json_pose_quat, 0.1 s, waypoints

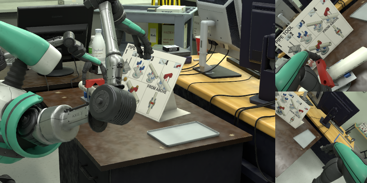R 430 -285 385, 0 0 -100, 100 0 0, 96, tips 15 -12 123, 21 106 124, 4 106 125, -13 107 122, -28 104 102. L 671 259 149, 0 0 -100, -97 23 0, 83, tips 15 0 124, 23 -98 126, 6 -97 125, -10 -40 61, -21 -40 55. Base. Camera -452 -1378 700, 62 73 -29, 77 -64 0
{"right": {"position": [0.430, -0.285, 0.385], "rotation": [0.000, -0.707, -0.707, 0.000], "gripper": 0.096, "thumb": [0.015, -0.012, 0.123], "index": [0.021, 0.106, 0.124], "middle": [0.004, 0.106, 0.125], "ring": [-0.013, 0.107, 0.122], "little": [-0.028, 0.104, 0.102]}, "left": {"position": [0.671, 0.259, 0.149], "rotation": [0.001, 0.621, -0.784, 0.001], "gripper": 0.083, "thumb": [0.015, 0.000, 0.124], "index": [0.023, -0.098, 0.126], "middle": [0.006, -0.097, 0.125], "ring": [-0.010, -0.040, 0.061], "little": [-0.021, -0.040, 0.055]}, "base": [0.000, 0.000, 0.000]}

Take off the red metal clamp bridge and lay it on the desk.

{"right": {"position": [0.429, -0.286, 0.384]}, "left": {"position": [0.680, 0.285, 0.195], "rotation": [0.001, 0.619, -0.786, 0.001], "gripper": 0.068, "thumb": [0.017, -0.032, 0.123], "index": [0.022, -0.085, 0.128], "middle": [0.006, -0.081, 0.125], "ring": [-0.010, -0.041, 0.058], "little": [-0.021, -0.040, 0.053]}, "base": [0.000, 0.000, -0.001]}
